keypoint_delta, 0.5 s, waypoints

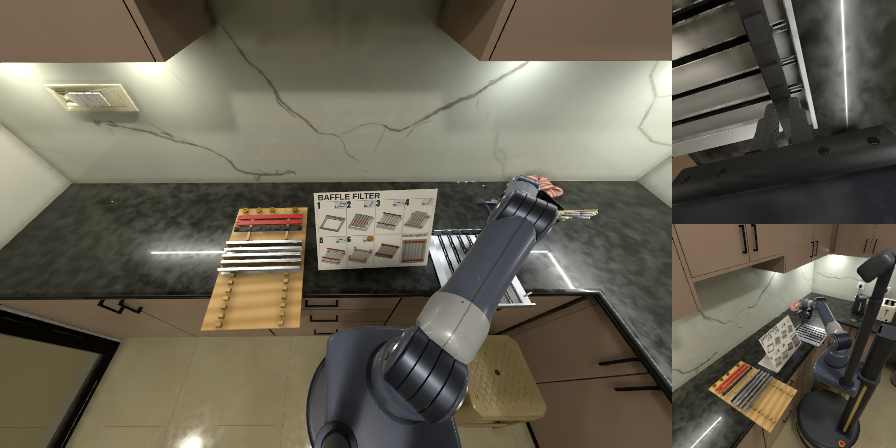R 598 715 536, 0 100 0, -3 0 100, 15. Base. Head 0 52. Camera 787, 0 78 62, 100 0 0

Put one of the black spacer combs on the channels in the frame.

R502506503500500513500500483 B500500500 E500500
